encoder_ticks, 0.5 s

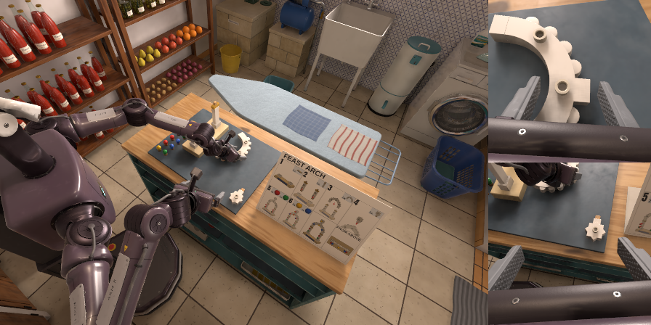R joints 60 105 -22 138 -61 25 -67, 412 -254 281, 58 41 -71, 57 -82 0, 110. L joints 85 0 -93 56 -54 -40 -44, 713 -52 46, 72 2 -70, 3 -100 0, 67. Torso joints 690. Base. Camera 254 -610 968, 39 44 -81, 80 -60 6
2730,3238,1800,3619,1351,2334,1284,110,3013,2047,985,2687,1432,1598,1552,67,690,0,0,2048

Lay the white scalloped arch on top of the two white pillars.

2730,3238,1800,3619,1352,2334,1284,110,3000,2037,970,2659,1463,1608,1533,67,690,0,0,2048
